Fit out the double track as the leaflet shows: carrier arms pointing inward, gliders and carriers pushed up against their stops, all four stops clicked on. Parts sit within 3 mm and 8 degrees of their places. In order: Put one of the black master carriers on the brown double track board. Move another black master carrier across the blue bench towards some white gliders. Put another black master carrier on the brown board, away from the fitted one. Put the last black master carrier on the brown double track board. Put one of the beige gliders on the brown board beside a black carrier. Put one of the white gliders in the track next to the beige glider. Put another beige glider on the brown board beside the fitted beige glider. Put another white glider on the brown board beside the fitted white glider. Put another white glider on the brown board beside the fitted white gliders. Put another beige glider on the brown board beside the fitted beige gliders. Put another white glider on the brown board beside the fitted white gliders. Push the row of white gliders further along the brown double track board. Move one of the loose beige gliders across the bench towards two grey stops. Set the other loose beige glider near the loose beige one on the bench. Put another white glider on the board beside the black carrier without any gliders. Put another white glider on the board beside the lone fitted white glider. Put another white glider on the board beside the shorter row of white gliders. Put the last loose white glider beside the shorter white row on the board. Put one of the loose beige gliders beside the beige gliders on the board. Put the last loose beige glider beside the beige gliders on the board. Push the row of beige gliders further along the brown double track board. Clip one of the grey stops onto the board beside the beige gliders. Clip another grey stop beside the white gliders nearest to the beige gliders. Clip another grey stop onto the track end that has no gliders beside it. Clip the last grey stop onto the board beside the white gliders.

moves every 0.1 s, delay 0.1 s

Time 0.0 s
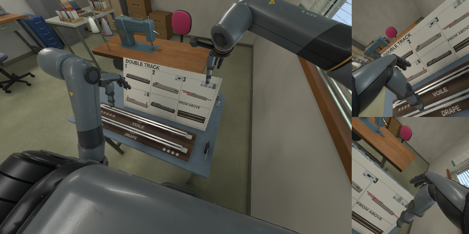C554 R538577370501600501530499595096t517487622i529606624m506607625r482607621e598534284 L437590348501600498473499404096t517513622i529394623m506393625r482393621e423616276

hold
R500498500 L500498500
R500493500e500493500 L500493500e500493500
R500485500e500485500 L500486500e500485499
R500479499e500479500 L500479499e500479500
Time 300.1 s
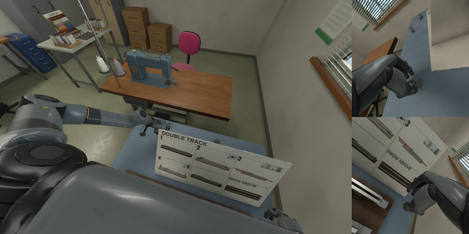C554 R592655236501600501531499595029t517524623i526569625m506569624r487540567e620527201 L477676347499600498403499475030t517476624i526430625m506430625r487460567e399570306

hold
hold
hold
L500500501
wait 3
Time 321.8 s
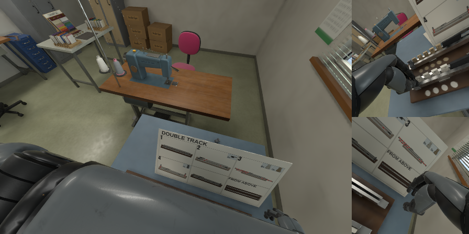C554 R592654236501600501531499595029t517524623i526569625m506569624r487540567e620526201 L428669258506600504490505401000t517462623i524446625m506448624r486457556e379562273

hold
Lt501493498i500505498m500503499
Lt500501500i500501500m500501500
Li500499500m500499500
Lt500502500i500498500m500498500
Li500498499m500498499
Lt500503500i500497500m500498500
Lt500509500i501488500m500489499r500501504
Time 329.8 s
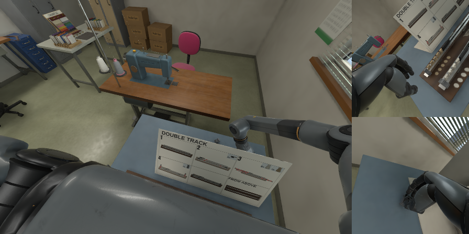C554 R599676307500600499558499418017t517529623i525562625m506564624r487540567e605565276 L418648272500600498441499419029t517476623i526430625m506430625r487460566e385516268

Rt500504500i499494499m500495500
Rt500504500i499494499m500495500
Rt500504500i499495500m500495500
Rt500504500m500495500
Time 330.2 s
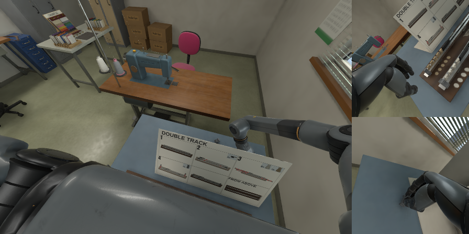C554 R599676307500600499558499418006t517534624i524555624m506557625r487540567e605565276 L417648272500600498441499419029t517476623i526430625m506430625r487460566e385516268

Rt500502499i500499499m500499499
Rt501508497i500496498m500498498r500500498
Rt502514495i500494497m500495497r500500497
Rt502515495i499493497m500494497
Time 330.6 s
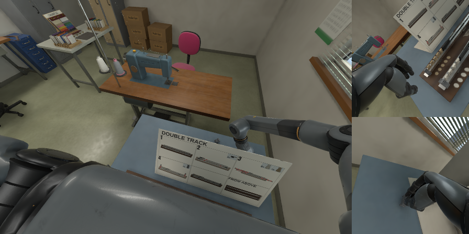C554 R599676307500600499558499418002t517535623i524553625m506555624r487540566e605564276 L417648272500600498441499419029t517476623i526430625m506430625r487460566e385516268

Ri499492496m500494497r500500497
R500494500i499492497r500500497
R500483500
R502468501500502499500r500500497
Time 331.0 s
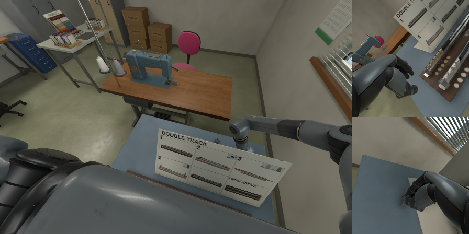C554 R599675307500600499558499418000t517537623i524553624m506554624r487540562e606564276 L418648272500600498441499419029t517476623i526430625m506430625r487460566e385516268

R503455500499507499500
R505452501499515499500
R509459502498524498500r500501498
R512469502497530497500
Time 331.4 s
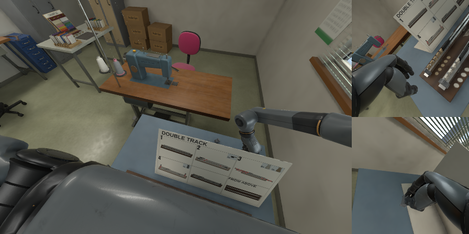C554 R600658307501600498548498412000t517537623i524553625m506554624r487540560e611554273 L418648272500600498441499419029t517476623i526430625m506430625r487460566e385516268

R512475503496532498500
R512479503496533498500r500501498
R513480502496532498500
R513480502496532499500
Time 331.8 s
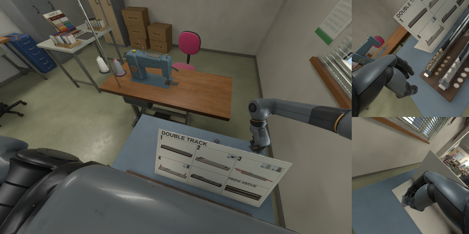C554 R604646307503600493504492400000t517537623i524553625m506554624r487541558e613552270 L417648272500600498441499419029t517476623i526430625m506430625r487460566e385516268

R513480502497532499500
R512480502497532500500
R512480502496532500500
R512480502496532501500
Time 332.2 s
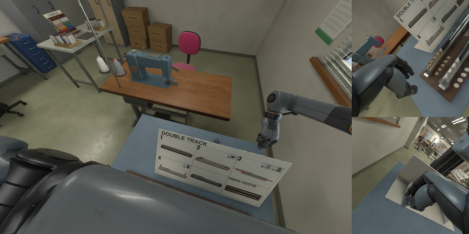C554 R608637308499599487457488411000t517537623i524553625m506554624r487542556e616552266 L417648272500600498441499419029t517476623i526430625m506430625r487460566e385516268

R513481501497532501500e508496488
R513481501497532501500e508494485
R513481499498532501500i499491496m500495498r500501500e511495479
R513483497499532501500
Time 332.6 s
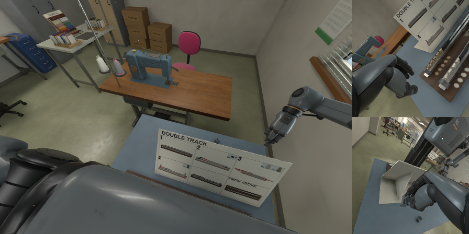C554 R612628309491598484421483442000t517537623i524553625m506554624r487542556e619551261 L418648272500600498441499419029t517476623i526430625m506430625r487460566e385516268

R513483495499532501500
R512483493500532501500
R511485491501532500500
R511486488501532499500
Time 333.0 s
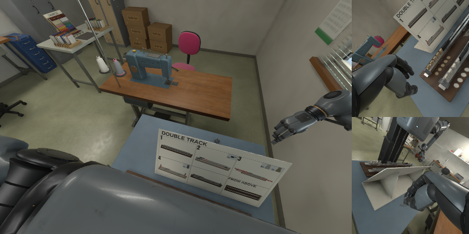C554 R616621309483598489403481485000t517537623i524553624m506554624r486543556e624548248 L417648272500600498441499419029t517476623i526430625m506430625r487460566e385517268

R509487485501532498500
R508489481501532497500
R507492478502531495500
R506495475501530493500
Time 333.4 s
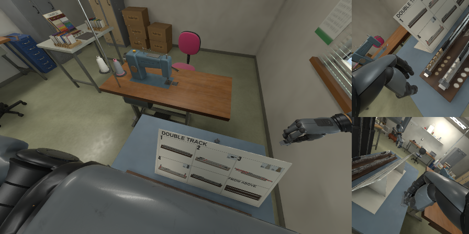C554 R621615303484599499408485537000t517537623i524553624m506554624r486543556e626537221 L417648272500600498441499419029t517476623i526430625m506430625r487460566e385517268

R506497471500530492500
R505501465498530490500
R503504460496529488500e475473453
R501508456494528486500e472475458
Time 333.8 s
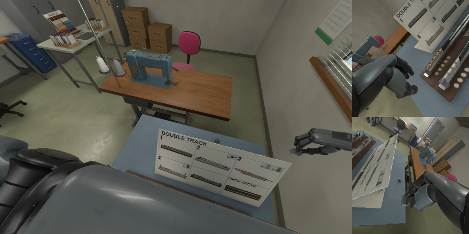C554 R624615293496600502429496570000t517537623i524553624m506553624r486543556e621527205 L417648272500600498441499419029t517476623i526430625m506430625r487460566e385517268

R500512453492527485500e471475466
R497517448490528486500
R492520446489529489500
R485524446491529492500
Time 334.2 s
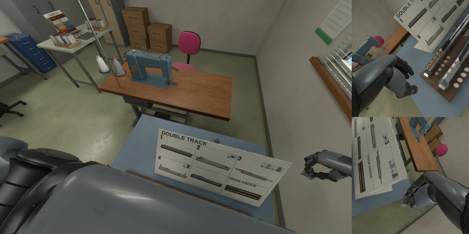C554 R625621273516598488466517592000t517537623i524553624m506553624r486543556e609515191 L417647273500600498441499419029t517476623i526430625m506430625r487460566e385516268

R478528449494527495500
R471531455498524498500
R465533461503521501500e506496516
R459535467509518503500e515514504
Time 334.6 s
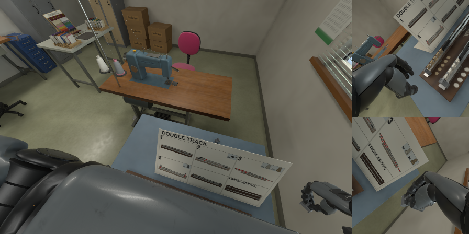C554 R617633251515595473506527596000t516537623i524553624m506553624r486543556e602503196 L418647272500600498441499419029t517476623i526430625m506430625r487460566e385516268

R454536473514514504500e525530500
R451537476517511504500
R449538477517510503500t502508498i499493498m500499500
R456537480514509502500
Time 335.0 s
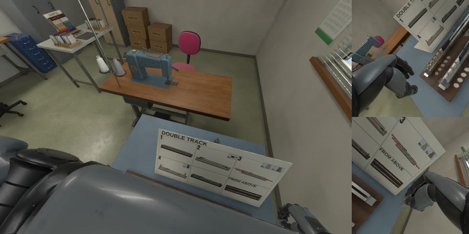C554 R598648239505599489527509596000t516537623i524553624m506553624r486543556e613515198 L418647273500600498441499419029t517476623i526430625m506430625r487460566e385516268

R466537486511507501500t502509497i499492497m500498499
R479533493506504500500t502508497i499493497
R490527498
R497517501t503510497
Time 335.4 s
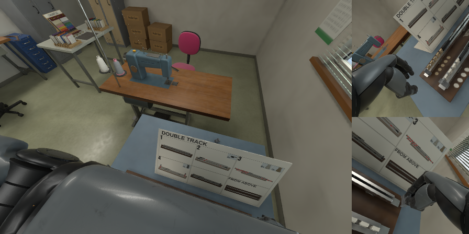C554 R582664233503600505537494593000t516537623i524552624m506553624r486543556e624548203 L417647272500600498441499419029t517476623i526430625m506430625r487460566e385516268

R499507502500500500500
R500501501t503511497i499492497
Rm500497499
hold
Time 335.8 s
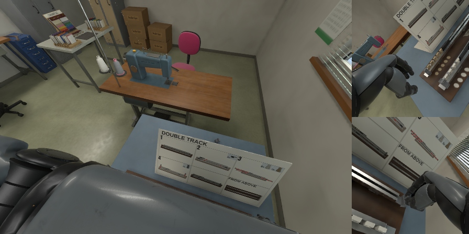C554 R582667233503600505537494593000t517537623i524553625m506553624r486543556e625550203 L417648272500600498441499419029t517476623i526430625m506430625r487460566e385516268

hold
R500500501501504500500
R499501501502512501500
R497501501502517502500
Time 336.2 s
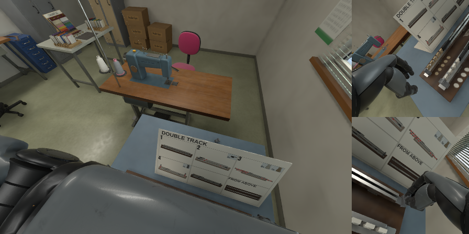C554 R582667234503600506544493589000t517537623i524553625m506553624r486543556e624552203 L417647272500600498441499419029t517476623i526430625m506430625r487460566e385516268

R496501502502518501500
R496502502502514501500
R497504501501507500500
R499505500
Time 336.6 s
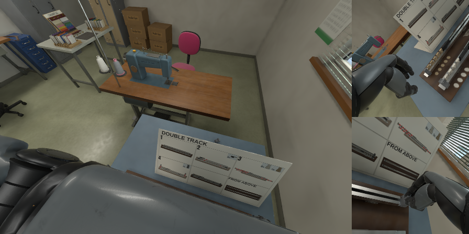C554 R581668234502600508561492579000t517537623i524553625m506553624r486543556e624557203 L418647272500600498441499419029t517476623i526430625m506430625r487460566e385516268

R499504501
R500503500500500500500
R500502500
hold
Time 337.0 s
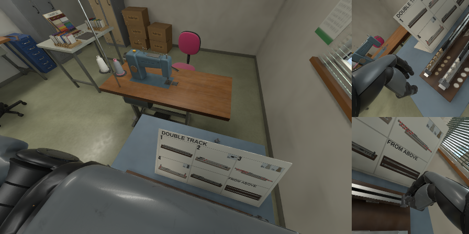C554 R581670234503600508561492578000t517537623i524553625m506553624r486543556e624560203 L417647272500600498441499419029t517476623i526430625m506430625r487460566e385516268

hold
R497500501
R495500501
R496502501
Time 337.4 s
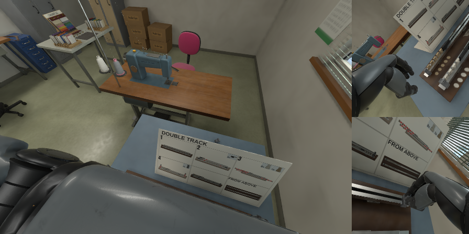C554 R580670235503600508561492579000t517537623i524553625m506553624r486543556e624560203 L417647272500600498441499419029t517476623i526430625m506430625r487460566e385516268

R498504501i499491496
R499504501t503512496i499490496
R499504501500500501500t503513496m500497499
Ri499490496
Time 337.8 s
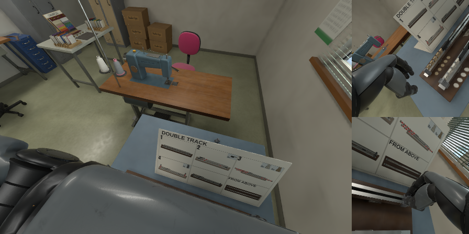C554 R580670235503600509561491578000t516537623i524552624m506553624r486543556e624561203 L418648273500600498441499419029t517476623i526430625m506430625r487460566e385516268

Rt504513496
hold
R499502500
R499501500
R499499501
R499498501
hold
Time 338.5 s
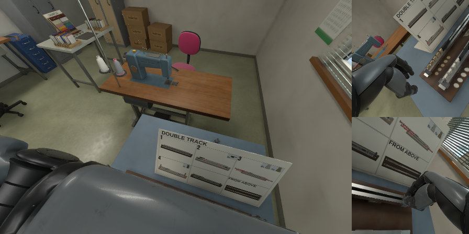C554 R580670234503600508561492578000t517537623i524553625m506553624r486543556e624561203 L417647272500600498441499419029t517476623i526430625m506430625r487460566e385516268

hold
Rt502507498i500494498m500498499
Rt500499500i500499500m500499500
Ri500501500m500501500
Rt500499500i500502500m500502500
Rt500498500i500502500m500503500
Rt500497500i500503500m500503500
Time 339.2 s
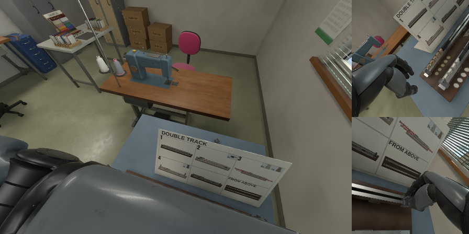C554 R580670235503600508561492579003t516535623i524555625m506555624r486543556e624561203 L417647272500600498441499419029t517476623i526430625m506430625r487460566e385516268

Rt501492500i501511500m500511500r500499504
Rt501489500i501514500m500516499r500497506
Rt500492500m500515500r500497507
Rm500506500r500499505
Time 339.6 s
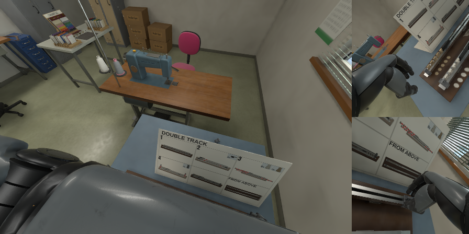C554 R579670235502600508561492579027t517525623i525568625m506570624r487540562e624561203 L418647272500600498441499419029t517476623i526430625m506430625r487460566e385516268

Rt500499500r500500504
Rm500498500
R500494500r500500502
R501483500
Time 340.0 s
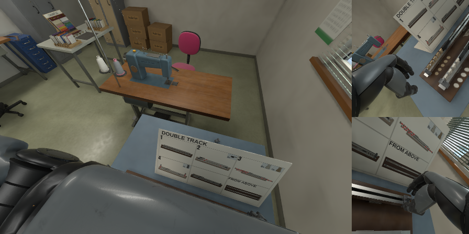C554 R579669235502600508561492579029t517524623i526569625m506570624r487540566e624561203 L417647272500600498441499419029t517476623i526430625m506430625r487460566e385516268

R511474502497498500500
R528469507494494500500
R544470512491490500500
R556475515488488500500
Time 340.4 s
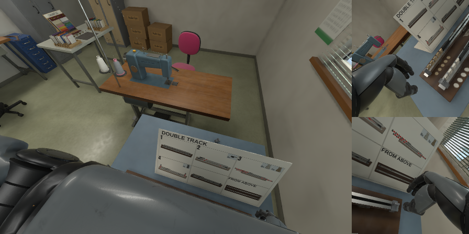C554 R587658237502600502557497582029t517524623i526569625m506570624r487540566e624544202 L418648273500600498441499419029t517476623i526430625m506430625r487460566e385516268

R561479519487486500500
R562482522487486499500
R558482529489484499500
R551480537491482499500
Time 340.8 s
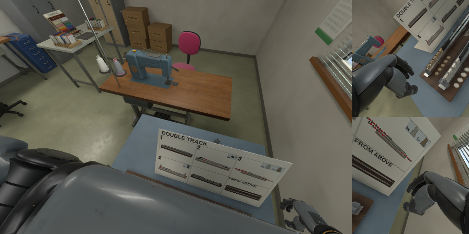C554 R613650244505599484539513591029t517524623i526569625m506570624r487540566e615517199 L418648272500600498441499419029t517476623i526430625m506430625r487460566e385516268

R543478544493480499500
R534478550496478500500
R526477555499477501500
R518477559501477502500
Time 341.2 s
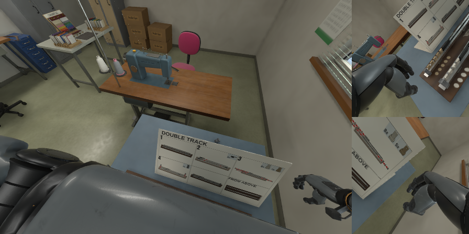C554 R631639267512597479504521598029t517524623i526569625m506570624r487540566e615517200 L418647272500600498441499419029t517476623i526430625m506430625r487460566e385516268

R511478560502477503500
R506478562503476504500
R499481562503474504500
R491486563503471505500
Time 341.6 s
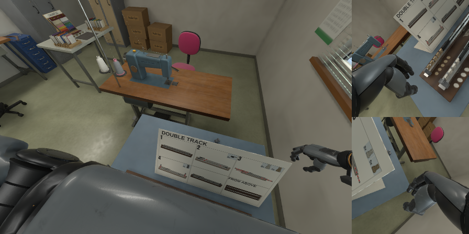C554 R633630294513598487467517593029t517524623i526569625m506570624r487540566e622529207 L417647272500600498441499419029t517476623i526430625m506430625r487460566e385516268

R482494560503470505500
R473502556502469505500e512538546
R464511548502468505500
R456517540502468504500
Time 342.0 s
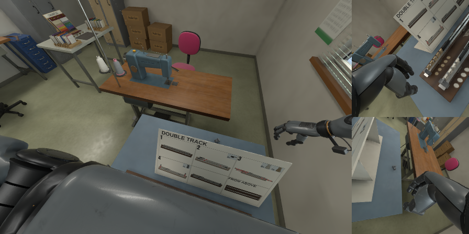C554 R623629315510599495432511572029t517524623i526569625m506570624r487540566e627541221 L417647272500600498441499419029t517476623i526430625m506430625r487460566e385516268

R450524530501470503500
R445528525501471503500
R443531521501472503500
R442531519501473503500
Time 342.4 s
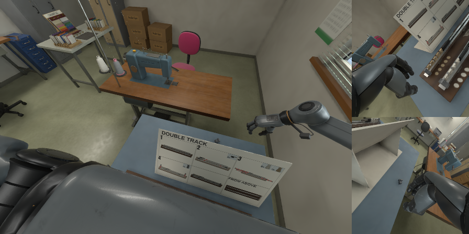C554 R600640327505600500406505535029t517524623i526569625m506570624r487540566e626556241 L417647272500600498441499419029t517476623i526430625m506430625r487460566e385516268

R443531517500473503500
R445532515500473503500
R452532514500477503500
R460531513500481502500
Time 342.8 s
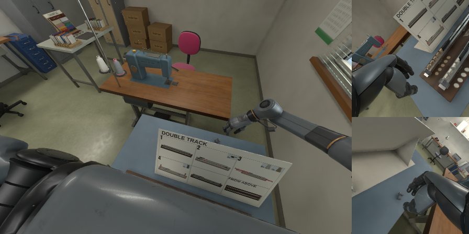C554 R576654333500600501400500495029t517524623i526569625m506570624r487540566e616569259 L417647272500600498441499419029t517476623i526430625m506430625r487460566e385516268

R473529508500487501500
R487524503
R497517500
R500508499501500500500
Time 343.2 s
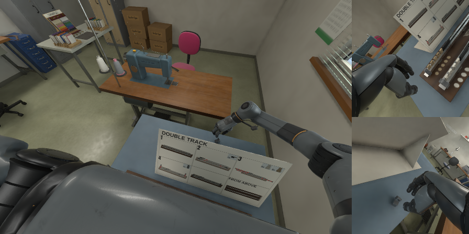C554 R567666336499600500402499480029t517524623i526569625m506570624r487540566e604578270 L418648272500600498441499419029t517476623i526430625m506430625r487460566e385516267

hold
hold
hold
hold
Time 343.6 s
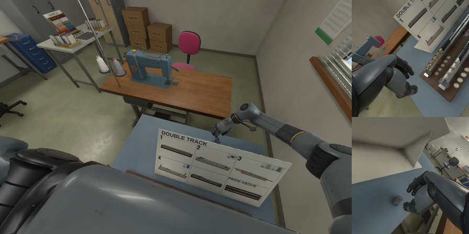C554 R567667336499600501402499479029t517524623i526569625m506570624r487540566e604580271 L418648272500600498441499419029t517476623i526430625m506430625r487460566e385516268

hold
R501505497
R502512494
R501517493
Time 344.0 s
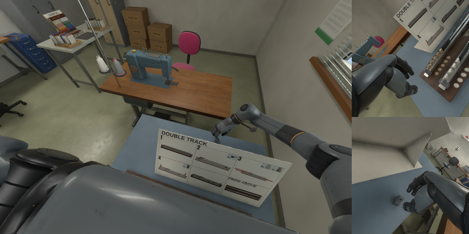C554 R567668335499600501402499480029t517524623i526569625m506570624r487540566e604580270 L417648272500600498441499419029t517476623i526430625m506430625r487460566e385516268

R500518494
R500515496
R500509497
R500504499
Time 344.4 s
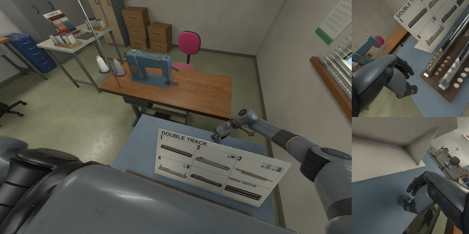C554 R567675333498600501402499480029t517524623i526569625m506570624r487540566e602584269 L418647272500600498441499419029t517476623i526430625m506430625r487460566e385516268

hold
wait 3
Rt500505500i499494499m500496500
hold
Ri499494500m500496500
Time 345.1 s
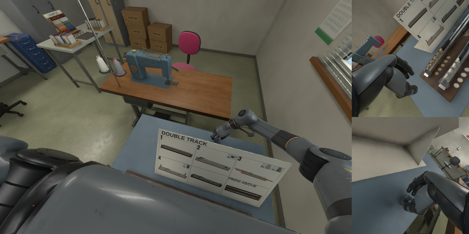C554 R567676333499600501402499480027t517525623i525568625m506569624r487540566e601584269 L417647272500600498441499419029t517476623i526430625m506430625r487460566e385516268

Rt500504500i500496500m500496500
Rt500504500i500496500m500496500
Rt500504500i500495500m500496500
Rt500504500i500496500m500496500
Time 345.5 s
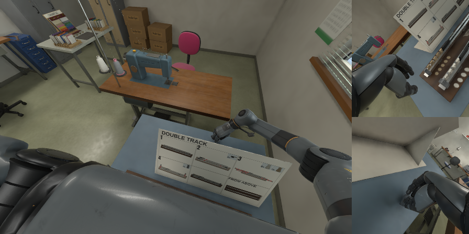C554 R567676333499600501402499480015t517531624i525561624m506564624r487540566e601584269 L417647272500600498441499419029t517476623i526430625m506430625r487460566e385516268

Rt500504500i500495500m500496500
Rt500504500i500495500m500496500
Rt500504500i500495500m500496500
Rt500504500i500495500m500495500
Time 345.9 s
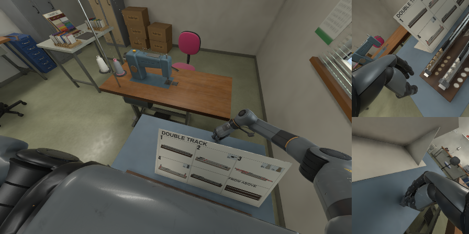C554 R567676333499600501402499480006t517535624i524556625m506559624r487540566e601584269 L418647272500600498441499419029t517476623i526430625m506430625r487460566e385516268

Rt500499500i500500499m500495500
Rt500502499i500498499m500500499
Rt501509497i500495498m500499498r500500499
R500500500499499500500t501515495i499492498m500497498r500500497
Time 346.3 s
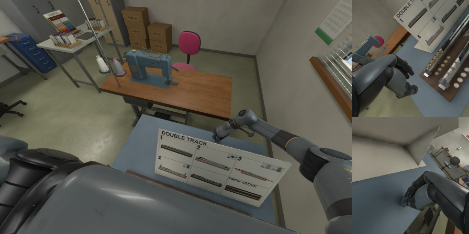C554 R567676333499600501402499480004t517535624i524554625m506555625r487540566e602584269 L418648272500600498441499419029t517476623i526430625m506430625r487460566e385516268

Rt502517494i499491497m500494497
R500500500500500500500m500493497r500500497
R500494500r500500497
R500484500r500500497
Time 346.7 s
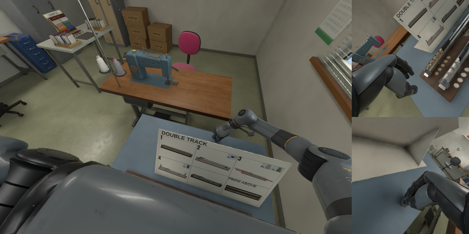C554 R567676333499600500402499479001t516538623i524554625m506556624r487540563e601584270 L418648272500600498441499419029t517476623i526430625m506430625r487460566e385516268

R502469500500501500500r500500497
R506454499500504500500
R517448493500511500500r500501497
R534453485501521500500e539465460
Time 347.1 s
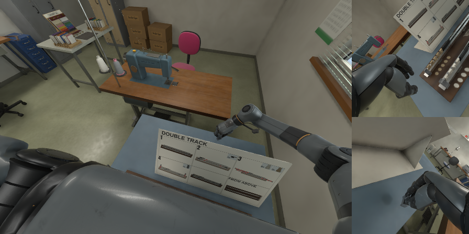C554 R568663333499600501402499482000t516538623i524553625m506556624r487540560e608577267 L417648272500600498441499419029t517476623i526430625m506430625r487460566e385516268

R547460478501528500500
R554465476501532500500r500501499
R556467475501533500500
R555467475501533499500
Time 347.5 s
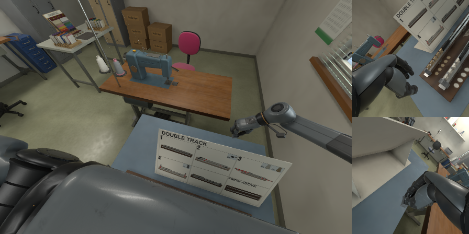C554 R588643325501600503403500525000t516538623i524553625m506556624r487542557e625558240 L417647273500600498441499419029t517476623i526430625m506430625r487460566e385516268

R551469474500533499500
R548471471500533499500
R543476467500532498500
R537482464499532497500
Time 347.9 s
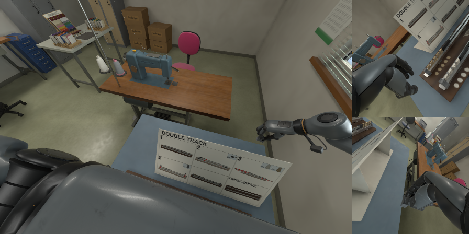C554 R608631316504600503423501564000t516538623i524554625m506556624r487542557e627545223 L417648272500600498441499419029t517476623i526430625m506430625r487460566e385516268

R530489460498532496500
R524494455497532496500
R517501451496532497500
R509509446494532497500
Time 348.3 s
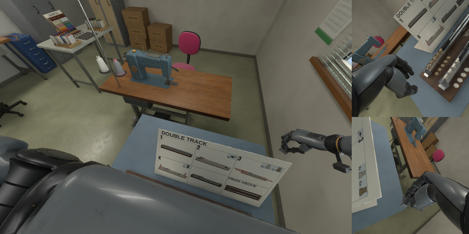C554 R624626297510599496468507594000t516538623i524554625m506556624r487542557e619523204 L417648272500600498441499419029t517476623i526430625m506430625r487460566e385516268

R502515444493531497500
R495518445493528498500
R490521446494525499500
R485523445494524500500e489478519
